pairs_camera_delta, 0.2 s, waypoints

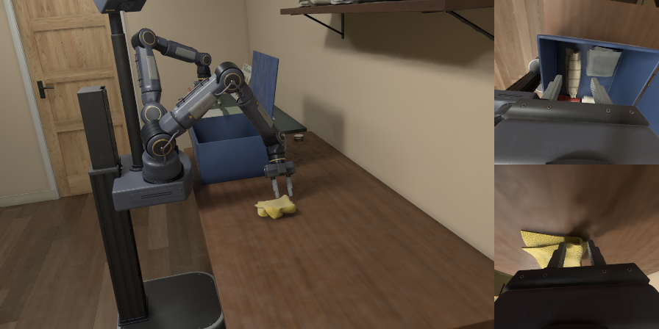R 142 115 1683, 17 98 -14, 97 -15 18, 42. L -201 -306 2228, 8 94 33, 97 -15 18, 56. Base. Camera 711, -8 -94 -33

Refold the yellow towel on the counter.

R: position x=+1 y=+5 z=+1 rotation rx=-0.1 ry=-0.5 rz=+0.1 | L: position x=+0 y=+0 z=-1 rotation rx=+0.4 ry=+0.3 rz=+0.2 | base forward=+0 left=+1 turn_left=+0.0
